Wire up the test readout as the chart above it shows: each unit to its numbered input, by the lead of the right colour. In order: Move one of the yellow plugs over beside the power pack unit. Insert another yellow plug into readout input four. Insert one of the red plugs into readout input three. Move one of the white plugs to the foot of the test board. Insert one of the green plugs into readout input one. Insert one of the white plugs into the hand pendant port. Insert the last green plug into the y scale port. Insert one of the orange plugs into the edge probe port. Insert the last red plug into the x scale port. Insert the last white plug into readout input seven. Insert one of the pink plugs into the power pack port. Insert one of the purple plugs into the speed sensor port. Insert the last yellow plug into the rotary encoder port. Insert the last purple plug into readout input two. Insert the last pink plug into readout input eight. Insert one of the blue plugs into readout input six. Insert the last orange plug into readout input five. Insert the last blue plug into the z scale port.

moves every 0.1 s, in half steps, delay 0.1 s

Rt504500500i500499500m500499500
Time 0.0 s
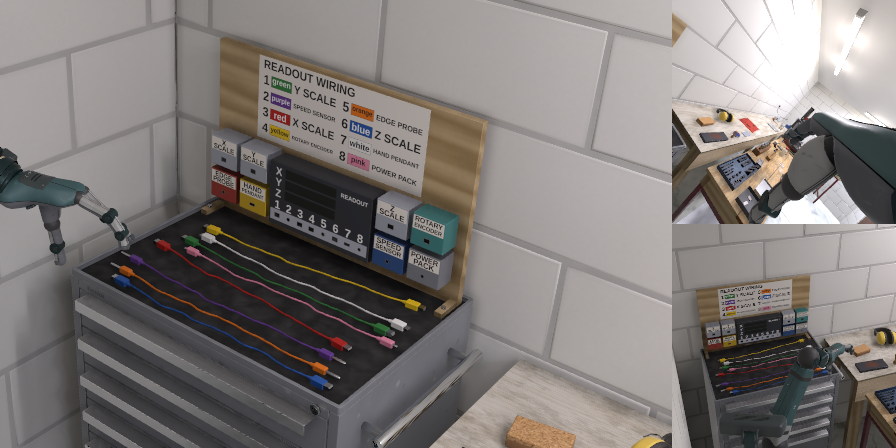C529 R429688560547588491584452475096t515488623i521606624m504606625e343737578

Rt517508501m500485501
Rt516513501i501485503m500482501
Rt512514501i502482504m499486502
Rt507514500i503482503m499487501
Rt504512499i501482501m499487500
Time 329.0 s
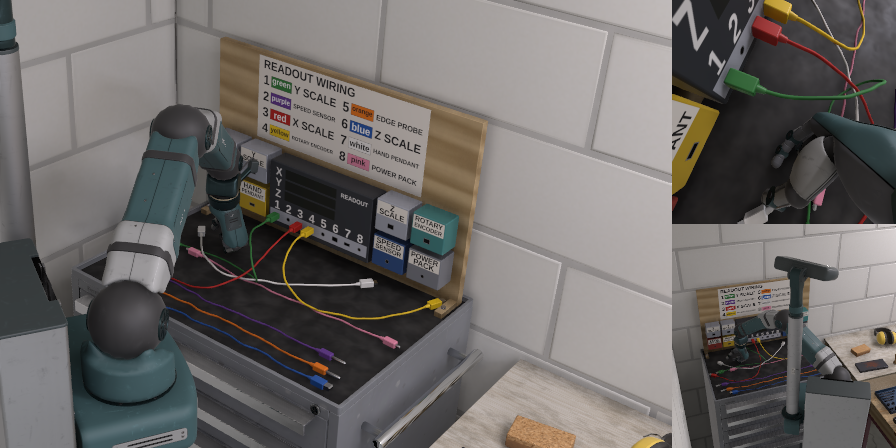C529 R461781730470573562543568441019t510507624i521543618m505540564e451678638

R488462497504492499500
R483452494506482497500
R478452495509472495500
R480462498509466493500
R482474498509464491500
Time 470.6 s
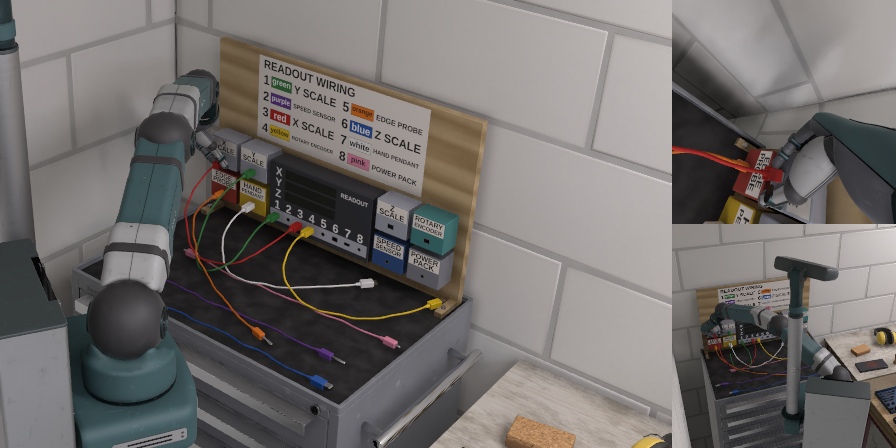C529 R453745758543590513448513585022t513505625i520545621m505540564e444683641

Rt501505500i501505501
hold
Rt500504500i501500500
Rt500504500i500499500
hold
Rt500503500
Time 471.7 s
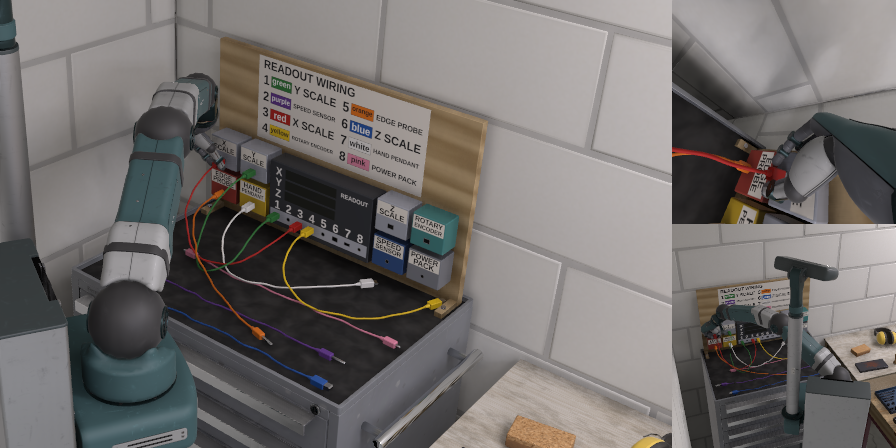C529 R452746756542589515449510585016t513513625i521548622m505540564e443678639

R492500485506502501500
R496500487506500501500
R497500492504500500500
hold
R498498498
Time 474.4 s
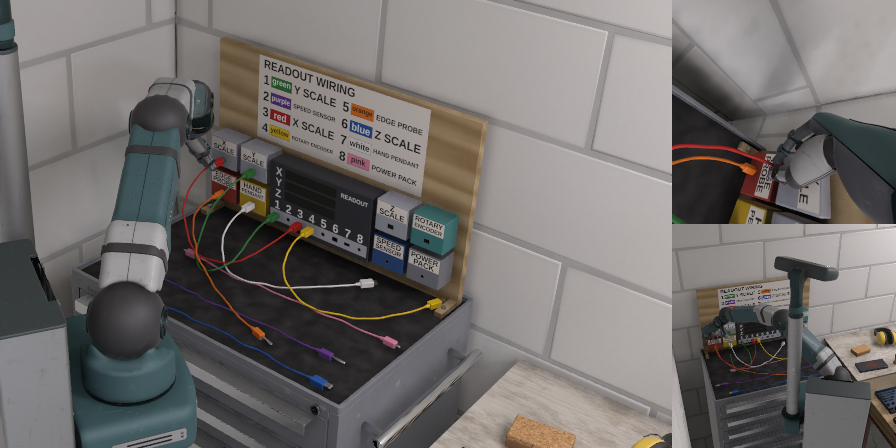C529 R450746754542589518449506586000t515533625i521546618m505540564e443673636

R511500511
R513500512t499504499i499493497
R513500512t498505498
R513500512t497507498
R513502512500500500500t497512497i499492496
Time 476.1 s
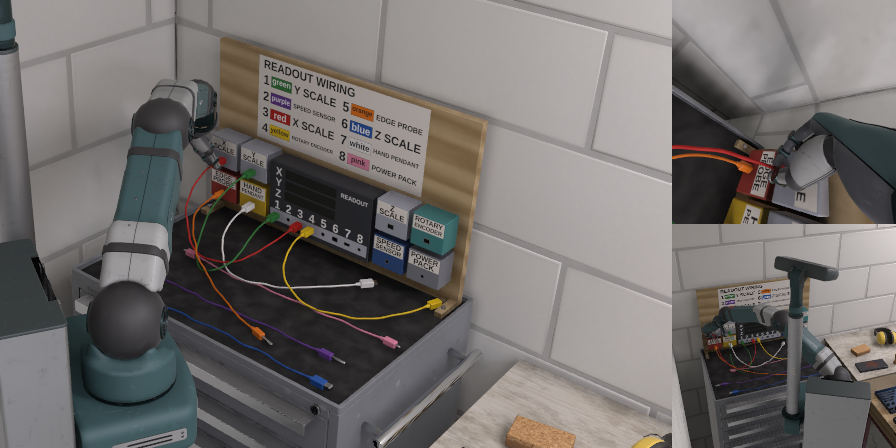C529 R452746755542589518450505586000t514531625i520544617m505540564e443675637

R497500496
R497500496
R495500493
hold
R495498495
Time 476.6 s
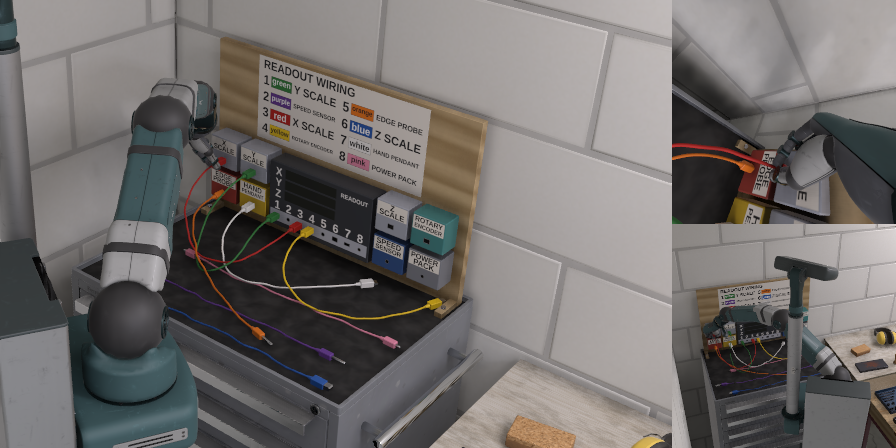C529 R452746755542589519450505586000t512533625i520544618m505540564e443673636

hold
hold
Rt499490500i500503503
Rt498485501
R497498496t499481501i500504503
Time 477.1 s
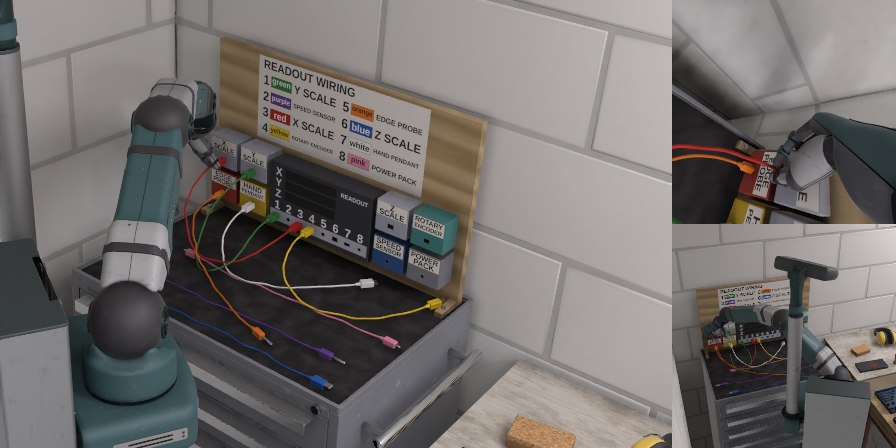C529 R451746754542589519450505586005t511523626i520547620m505540564e443673636

R500498498500500500500t498481500
Rt498485498i500500501
R502500500i500499500
Rt500497499
Rt500501500
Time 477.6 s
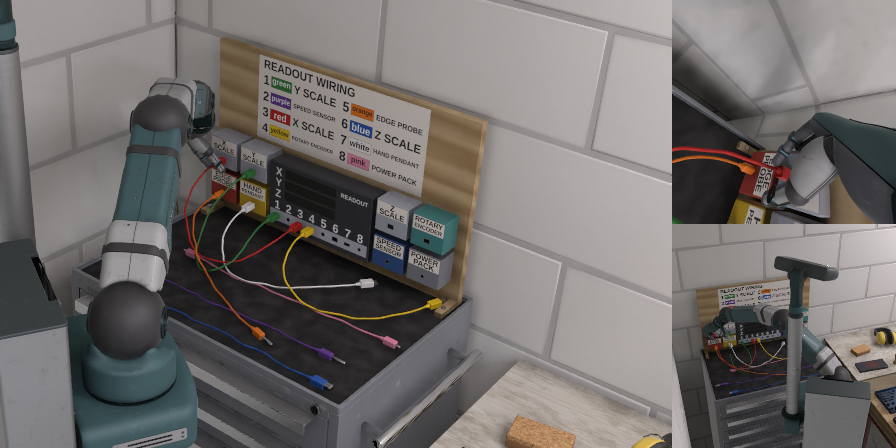C529 R451746754542589519450505586021t509508624i520547621m505540564e443673636

Rt501503500
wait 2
R495480493
R488458484
R484440464503506506500
R485434446504514513500
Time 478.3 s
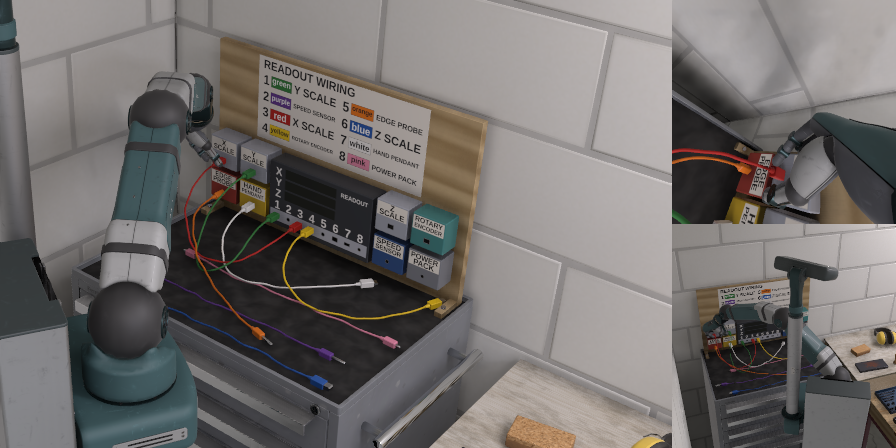C529 R449738750540590519451503587020t510509624i520547621m505540564e442667631

R493442439506520519500
R505458442505526521500
R518474450505528523500
R529484457503528523500
R541492463503530521500
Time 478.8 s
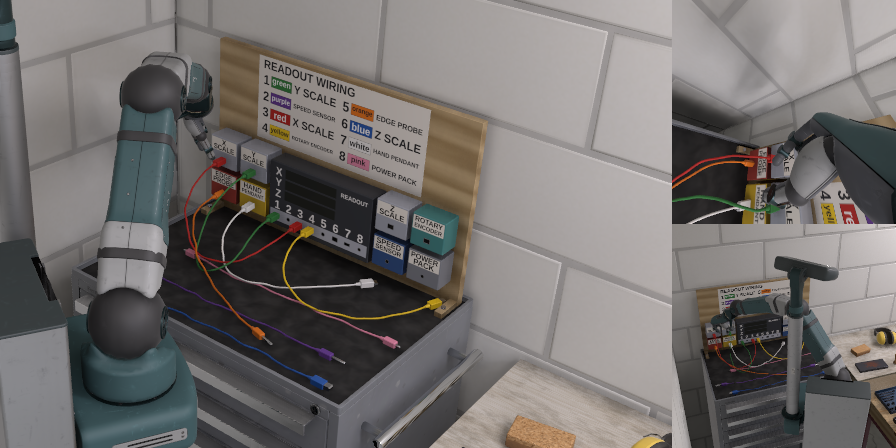C529 R451728736526595516473491596020t510509624i520547621m505540564e443653616

R549498466503530521500
R555500464504530519500
R559500461504530519500
R562500457504532519500
R564498456504532519500
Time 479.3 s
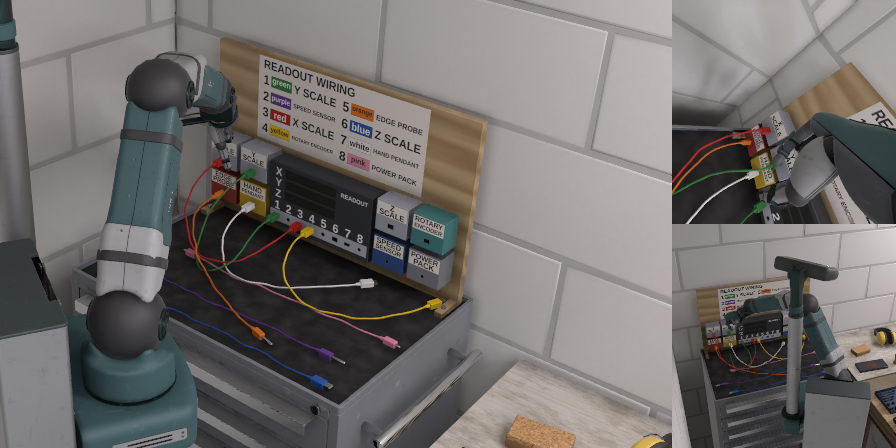C529 R465728726512598515504485599020t510509624i520547621m505540564e447647608

R564500454504530517500
R566500452506530517500
R571500450506532517500
R571500450506532517500
R571500448506532515500
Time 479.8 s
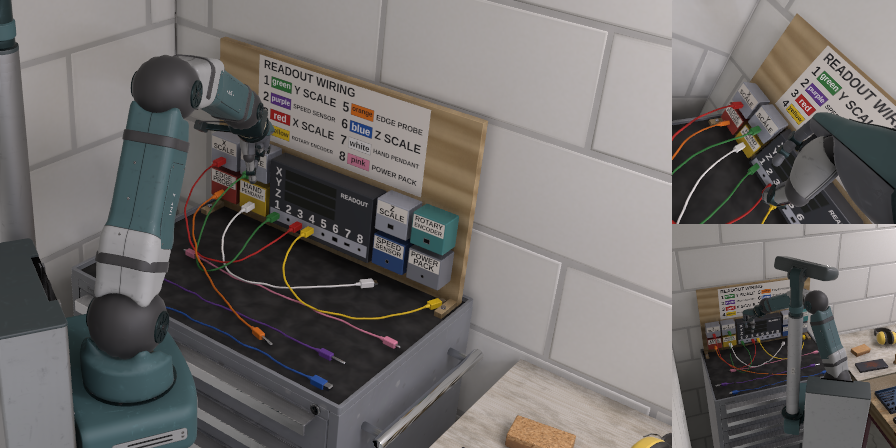C529 R482728713501598518535483592020t510509624i520547621m505540564e451643600

R573500447506532515500
R571500446506532515500
R571500446506532515500
R571500446506532513500
R571500446508532513500
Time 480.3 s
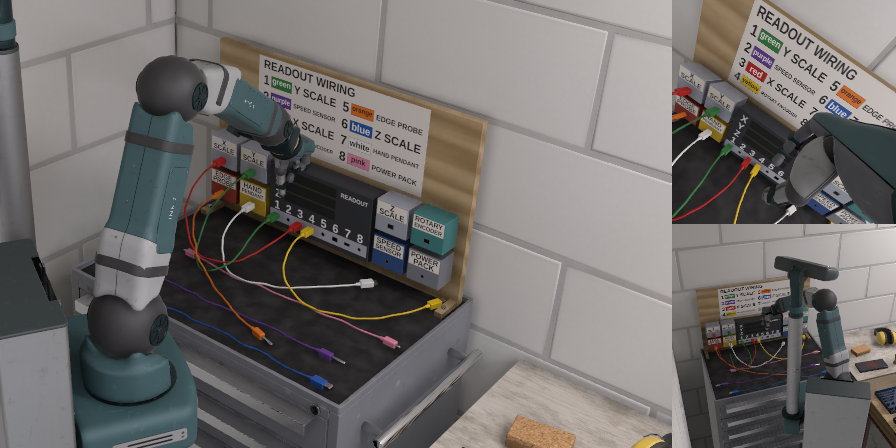C529 R500728700493596526563484576020t510509624i520547621m505540564e454641592

R569500446508532513500
R567502446508532513500
R565502446510532513500
R561502447511530511500
R539502464505518507500
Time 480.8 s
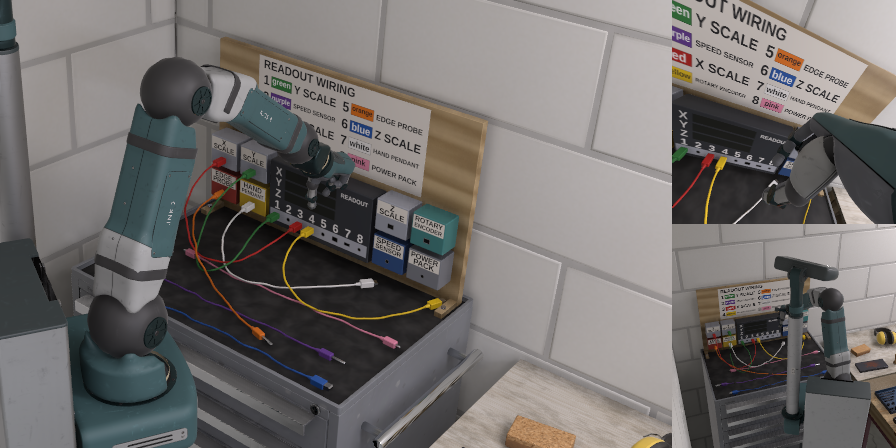C529 R518728685490592538585488551020t510509624i520547621m505540564e456639587

R516500486
hold
hold
R502500498500500500500
hold
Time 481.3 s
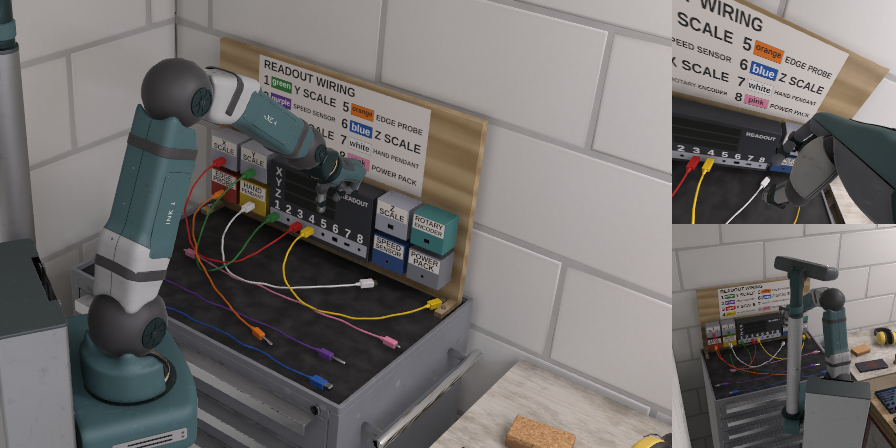C529 R519728685491592538586488550020t510509624i520547621m505540564e456639586

R514502488504508502500
R537502464507520507500
R553504444511528511500
R556506436513532512500
R556508436513532512500
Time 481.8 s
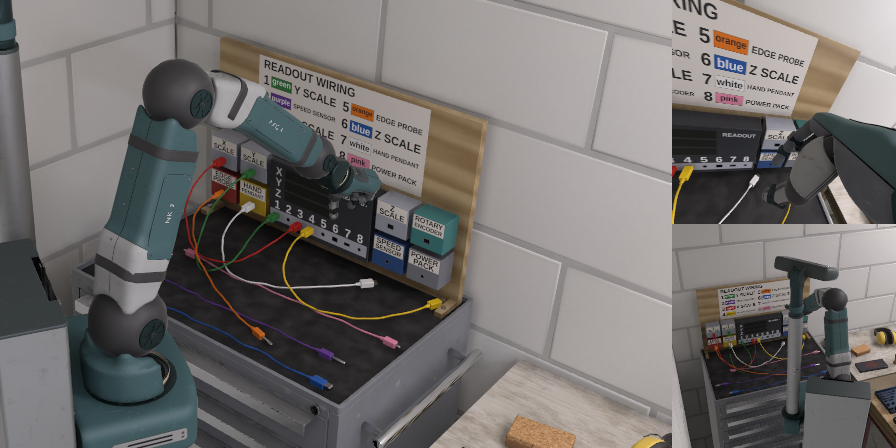C529 R530729674492587548595492529020t510509624i520547621m505540564e457639583

R554508434513532510500
R555510430513532510500
R555512428513532510500
R555512426513532508500
R553512426515532508500
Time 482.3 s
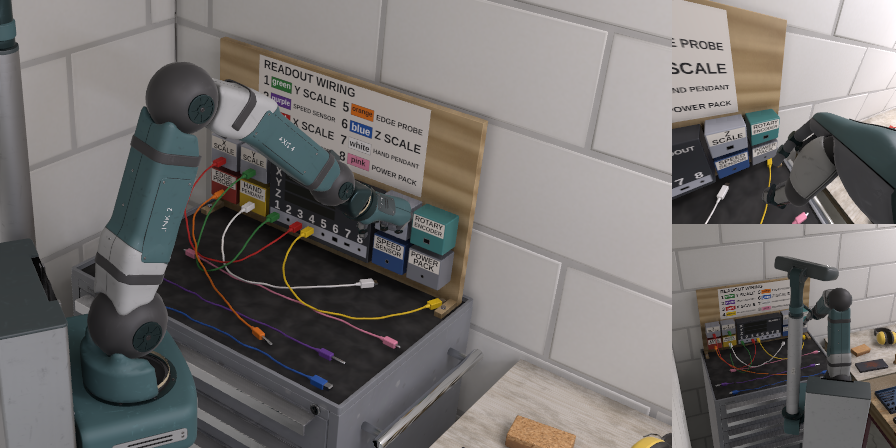C529 R543731658500581559600499502020t510509624i520547621m505540564e459638580

R552512424515532508500
R550514420513532508500
R551514418513532506500
R551516416515534506500
R551514416515534506500
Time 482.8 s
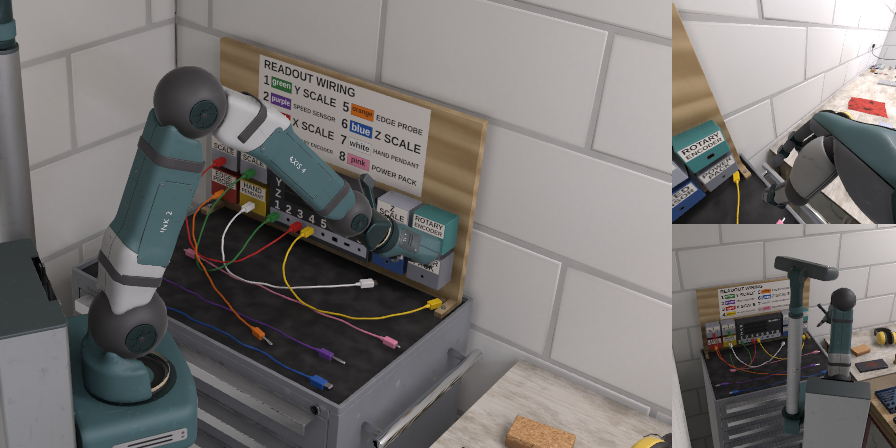C529 R557735638514572568596508472020t510509624i520547621m505540564e462639577

R551514414516532504500
R549516411514532504500
R548518407514534504500
R544516403516534502500
R540516402514532502500
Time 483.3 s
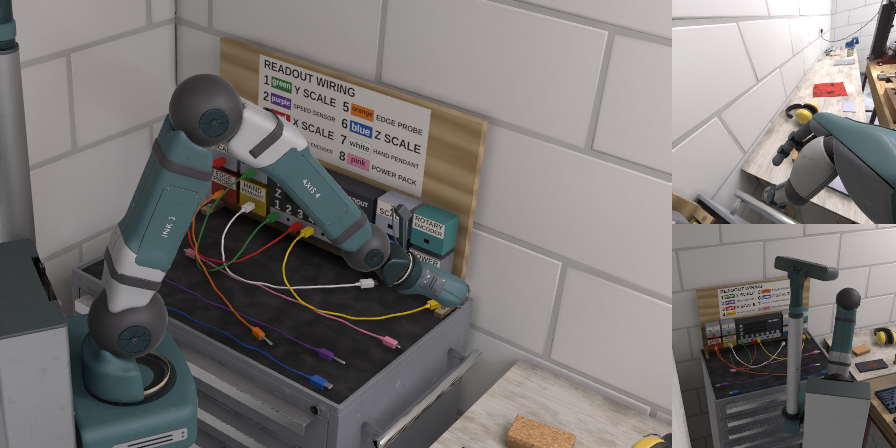C529 R570739615533563571582518446020t510509624i520547621m505540564e468640574

R534514401514532502500
R531516399512532501500
R527516397512530499500
R523518396510530499500
R519518396510530499500
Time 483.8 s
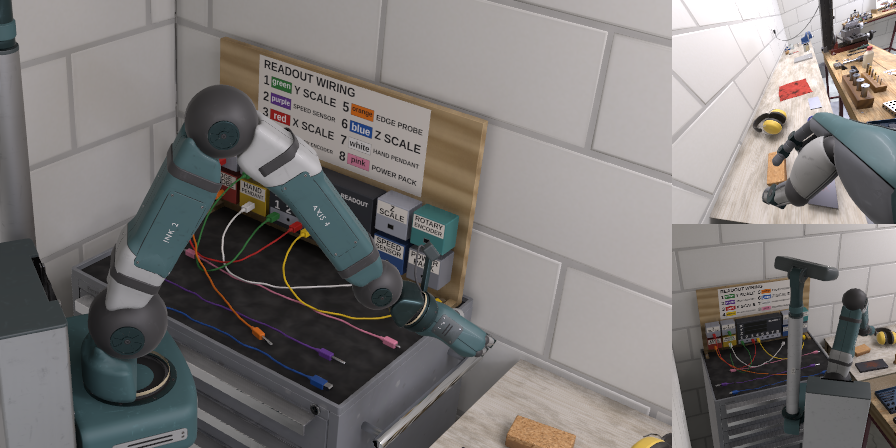C529 R579742589552555566564527428020t510509624i520547621m505540564e474642568

R517518397510528499500
R516514407508524499500
R511512427506520499500
R506508452504512499500
R503502478
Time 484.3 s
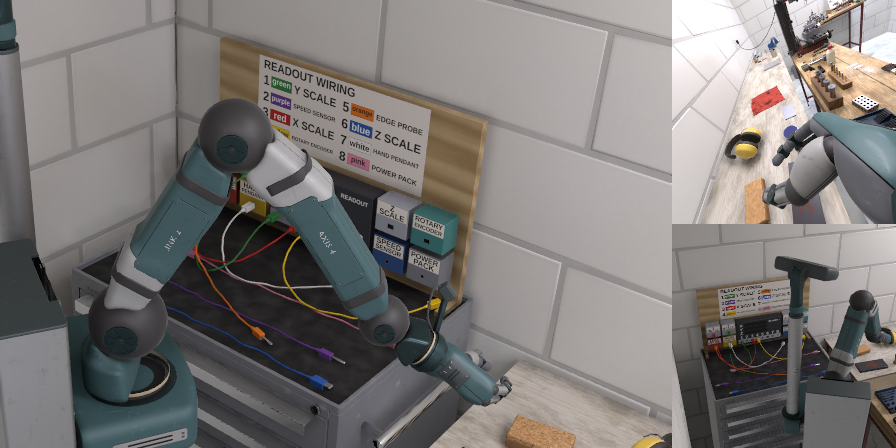C529 R583746568565549558548532419020t510509624i520547621m505540564e478644563

R501500492
hold
R500500498500500500500
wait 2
B495500496
B486500488
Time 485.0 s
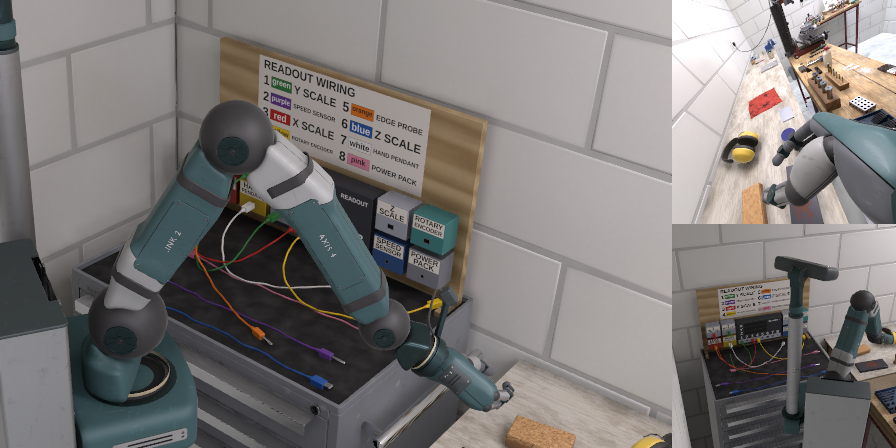C529 R583746568565549558548532418020t510509624i520547621m505540564e478644563

B475500480
R495498495 B466501473
B457501465
B449502460
B443502455
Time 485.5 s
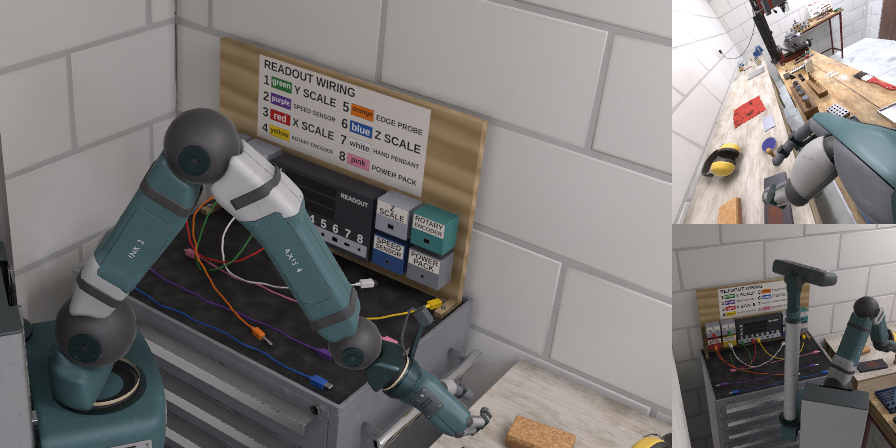C529 R564746542571550550538532413020t510509624i520547621m505540564e460644549

B438503451
R498498500500500500500 B435503448
B432503447
B432503447
B433503447
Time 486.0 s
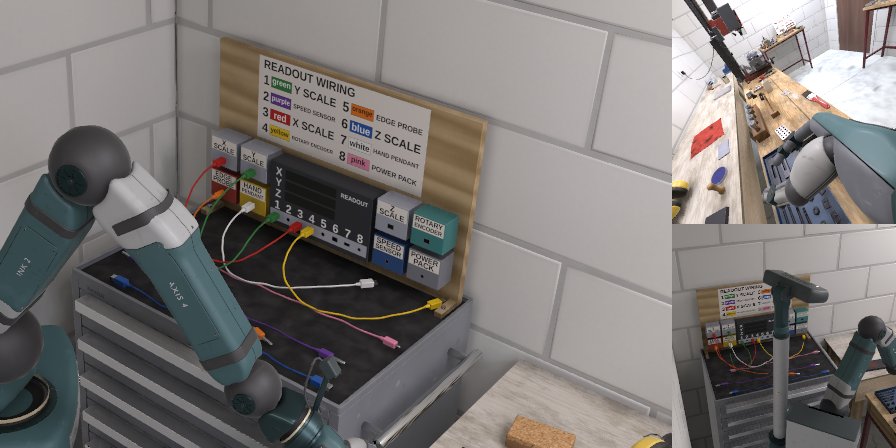C529 R529746507579550537523532408020t510509624i520547621m505540564e424644531

B437503450
B441503453
B446503458
B453502464
B462501472
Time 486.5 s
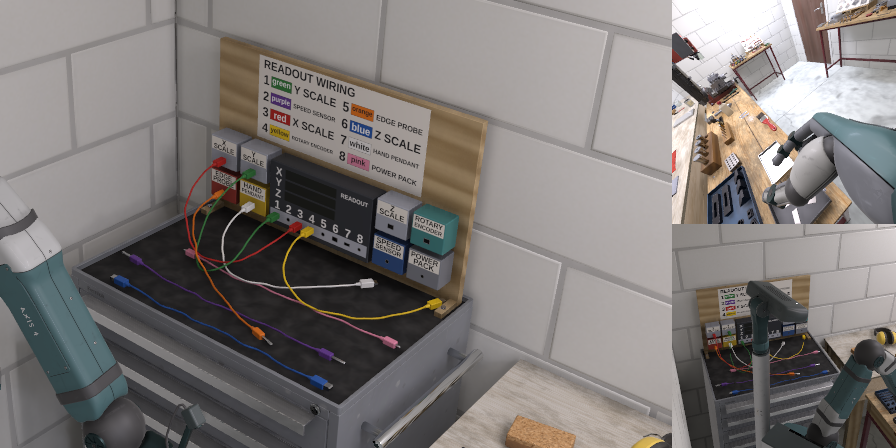C529 R484746476584549521505532405020t510509624i520547621m505540564e390644521

R504502500 B471501479
B481501485
R504502500
B499501502
R504502500 B501501509
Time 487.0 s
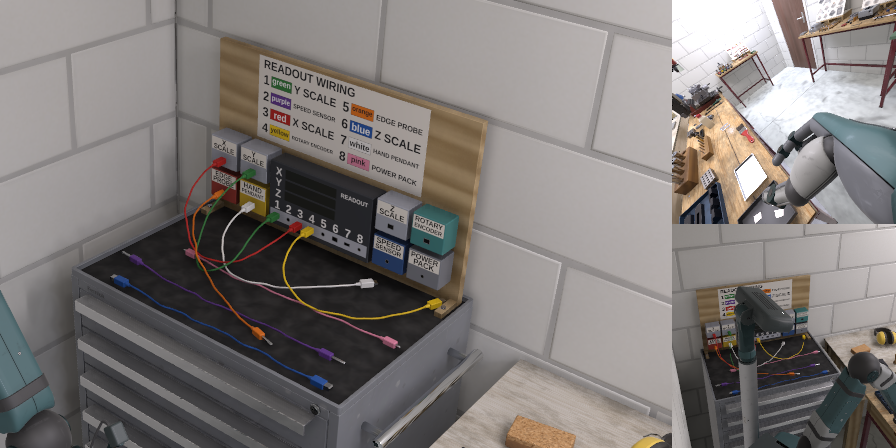C529 R473746471585549517501532405020t510509624i520547621m505540564e381644520

B500501517
B500501526
R500500502 B500501534
B500501542
R502500502500500500500 B500501549
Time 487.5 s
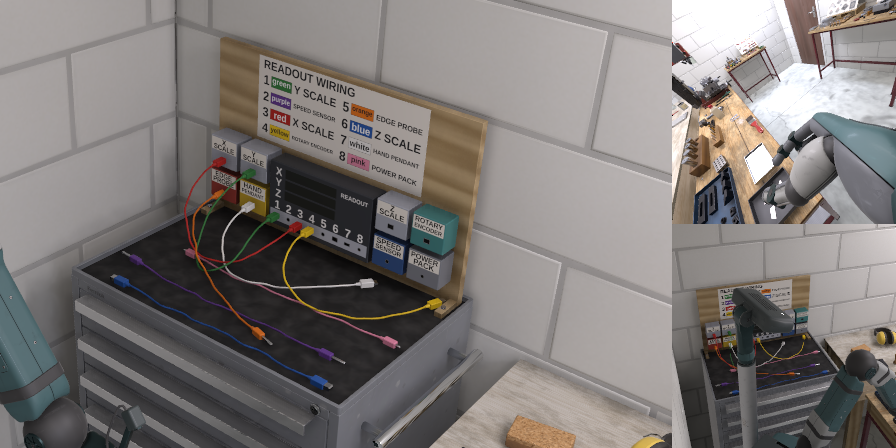C529 R480746487583550526511532406020t510509624i520547621m505540564e383644525

B500501556
B500501561
B500501567
B500501571
B499501575
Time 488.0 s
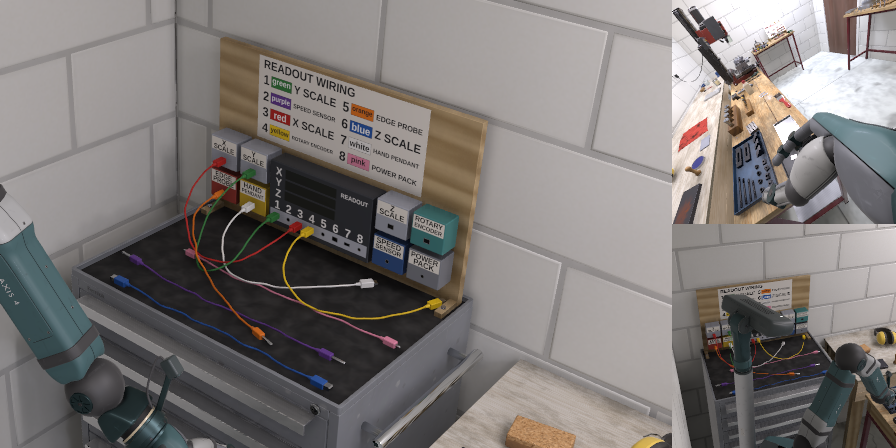C529 R489746519575549543530532410020t510509624i520547621m505540564e385644537

R500500502 B499501578
B499501581
B500501582
B500501583
B499501582
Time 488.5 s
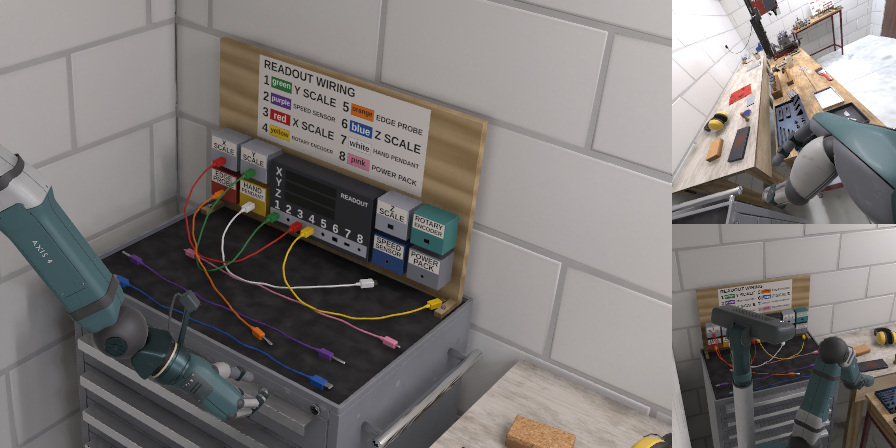C529 R488746567559549564556532424020t510509624i520547621m505540564e384644553

B499501581
B499501579
B499501577
B499501574
B499501569
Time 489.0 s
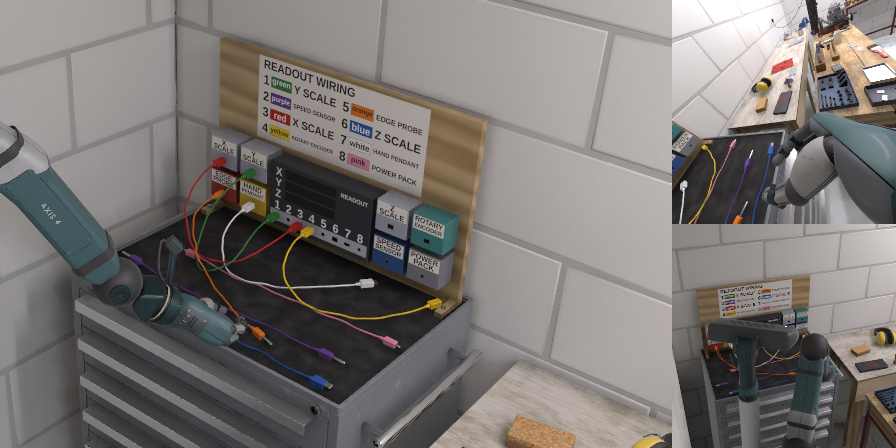C529 R474746612537549578576532444020t510509624i520547621m505540564e379644568

B499501564
R500500500 B499501558
B499501552
B499501544
R500500498 B499501537
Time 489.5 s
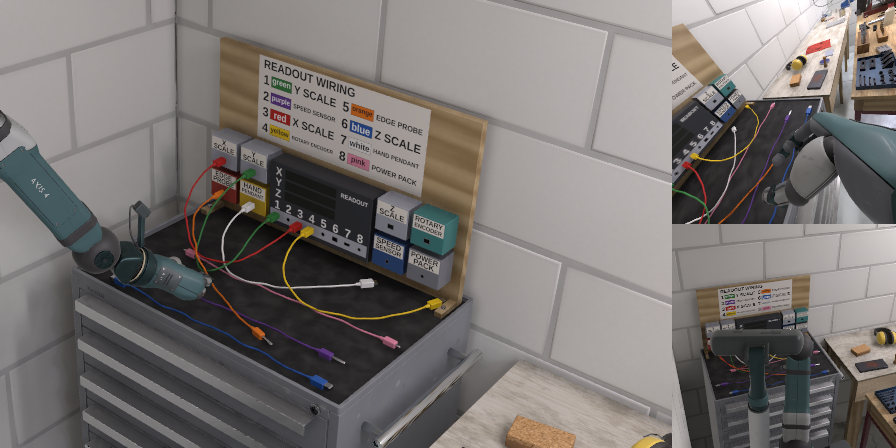C529 R453746643518549585587532463020t510509624i520547621m505540564e372644577

B500501530
B500501522
R502500500 B499501513
hold
hold
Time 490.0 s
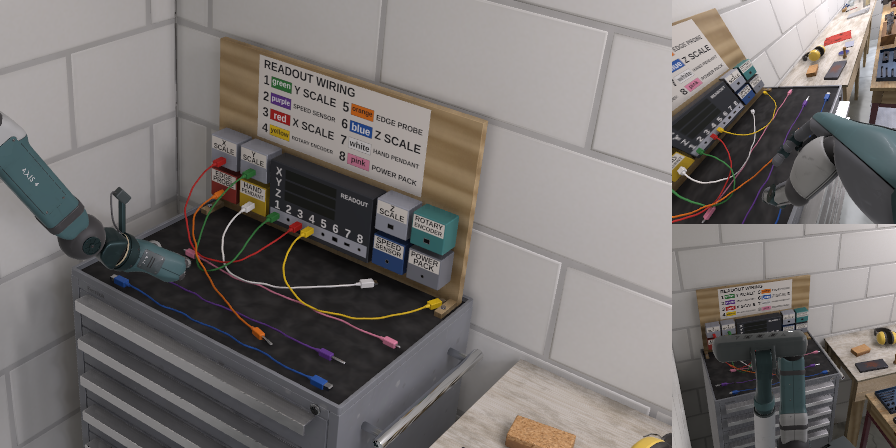C529 R446746651512549586590532469020t510509624i520547621m505540564e370644579

hold
hold
B504500498
B517500492
B532499483
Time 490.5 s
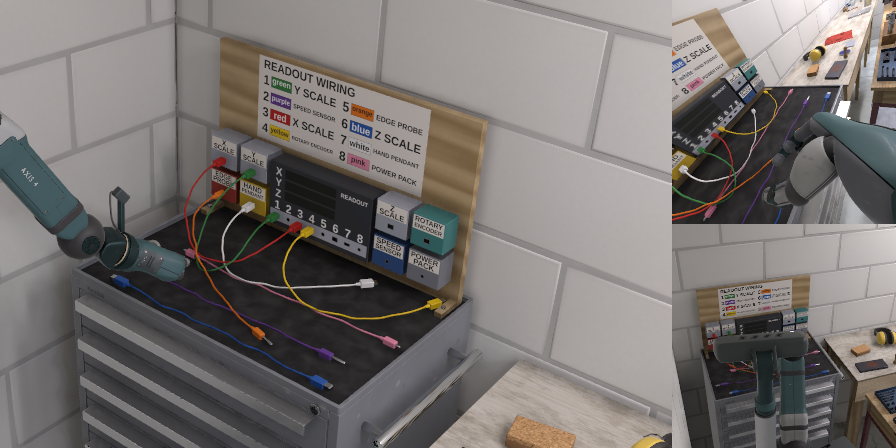C529 R446746652512549586590532470020t510509624i520547621m505540564e371644582

B542499472
R506504503 B543498471
B534498475
B518499484
R496496498
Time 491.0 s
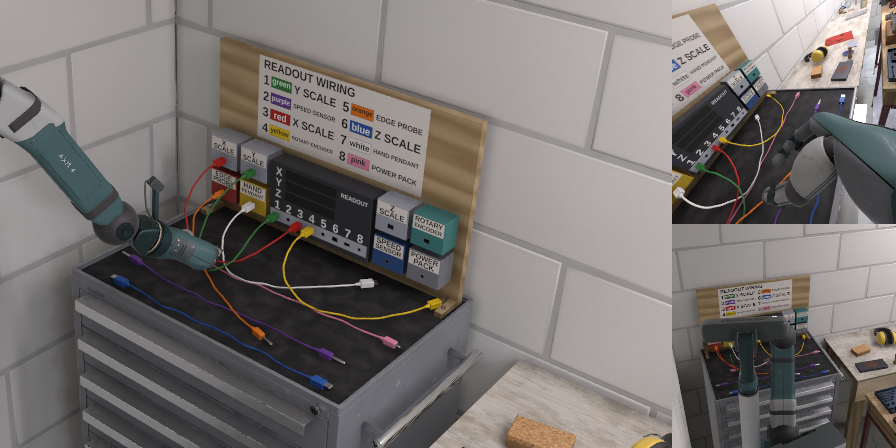C529 R462746663517550585588532464020t510509624i520547621m505540564e381644596

B501499499
B502499502
B503499501
B504499500
B505499499
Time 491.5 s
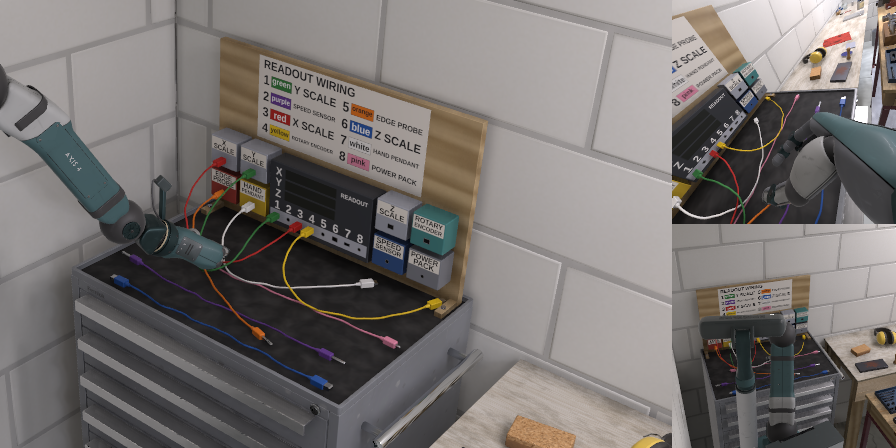C529 R463746663518550585587532463020t510509624i520547621m505540564e382644597

B505499498
B506499497
B507499497
B508499496
B508499496
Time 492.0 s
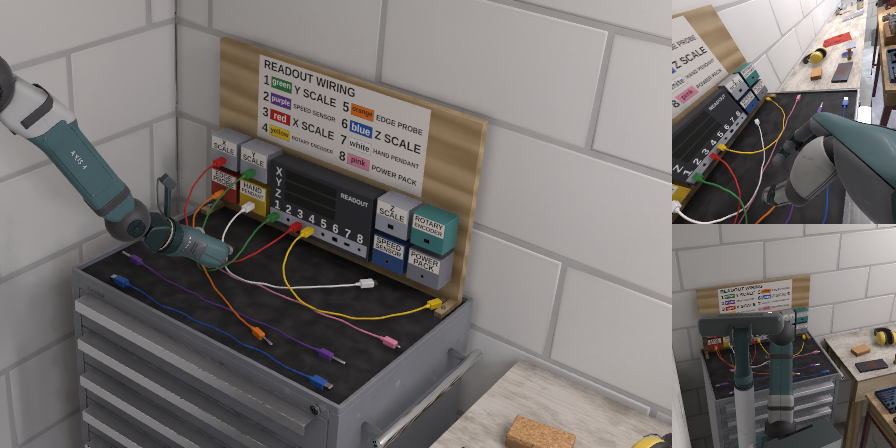C529 R465746664519549585587532462020t510509624i520547621m505540564e384644599

B509499496
B510499496
B510499496
B510499496
B510499496
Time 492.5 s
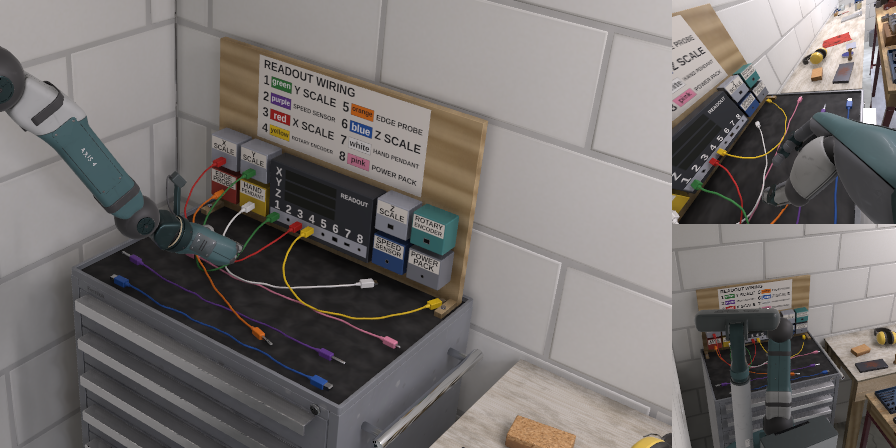C529 R470746667520549584586532461020t510509624i520547621m505540564e387644603

B511499496
B511499496
B511499496
B511499496
B510499496
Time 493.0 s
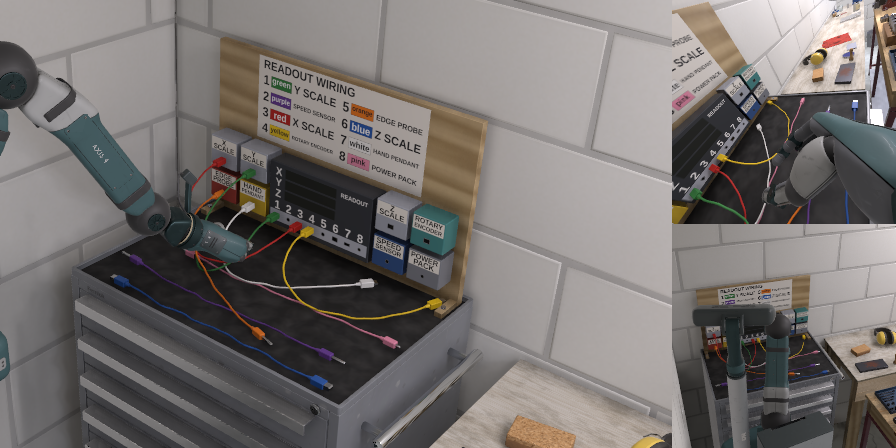C529 R475746670522549584585532459020t510509624i520547621m505540564e391644608

B510499496
B510499496
B510499497
B509499497
B509499497
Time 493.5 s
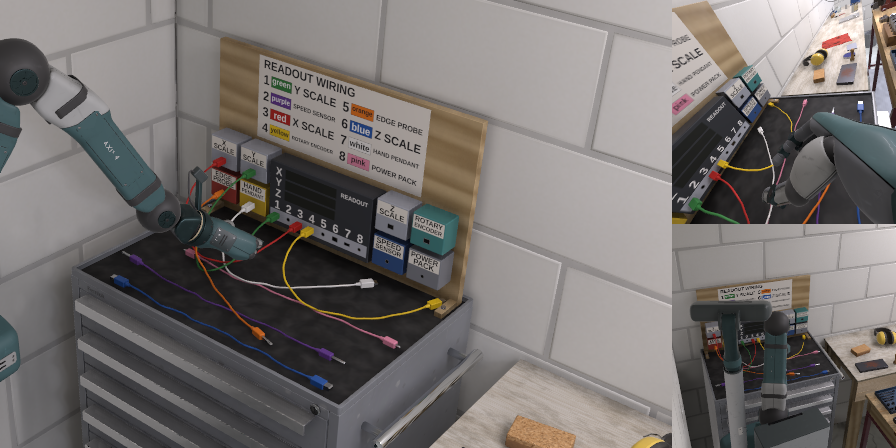C529 R479746672523549584585532458020t510509624i520547621m505540564e394644611

B508499496
B507499497
B506499497
B506499497
B505499498
